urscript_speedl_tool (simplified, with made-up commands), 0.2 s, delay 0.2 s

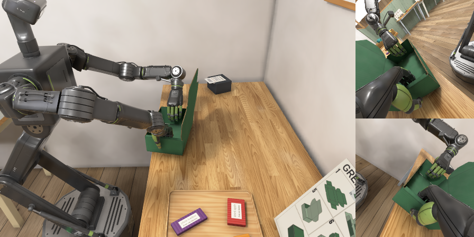R -110 699 859, 0 100 0, 13 0 99, 3, tips 15 42 122, 20 61 125, 4 60 125, -12 59 121, -28 58 109. L -57 701 1103, 0 100 -3, 20 3 98, 40, tips 15 -22 124, 21 -77 125, 5 -78 125, -12 -79 122, -28 -75 109. Base. Camera 1543, -2 55 84, 100 5 0

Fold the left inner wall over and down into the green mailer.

right: speedl(in_tool([0.000, 0.000, 0.000, 0.00, 0.00, 0.00]), a=5)
right: rq_move(255)
right: set_thumb([0.000, 0.000, 0.000])
right: set_index([0.000, 0.000, 0.000])
right: set_middle([0.000, 0.000, 0.000])
right: set_ring([0.000, 0.000, 0.000])
right: set_little([0.000, 0.000, 0.000])
left: speedl(in_tool([0.001, 0.003, 0.001, -0.01, 0.00, 0.00]), a=5)
left: rq_move(175)
left: set_thumb([0.000, -0.011, 0.000])
left: set_index([0.000, 0.014, -0.003])
left: set_middle([0.000, 0.009, 0.000])
left: set_ring([0.000, 0.005, 0.000])
left: set_little([0.000, 0.005, 0.000])
set_base([0.000, 0.000, 0.00])
